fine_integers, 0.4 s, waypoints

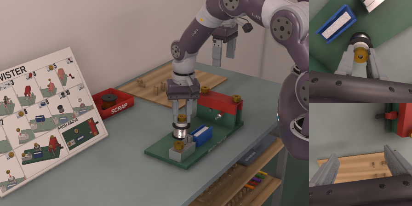R 345 -379 173, 0 0 -100, 34 94 0, 94. L 433 -81 78, 0 -1 -100, 94 34 0, 29. Base. Camera 194 1313 790, 21 -88 -43, -97 -23 2
34516,-37895,17295,5477,30916,-12,9400,43269,-8073,7792,17993,25675,-87,2867,0,0,0

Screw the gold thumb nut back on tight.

34515,-37898,17296,5478,30915,-16,9400,43274,-8061,7800,17978,25697,-91,4467,0,-4,4
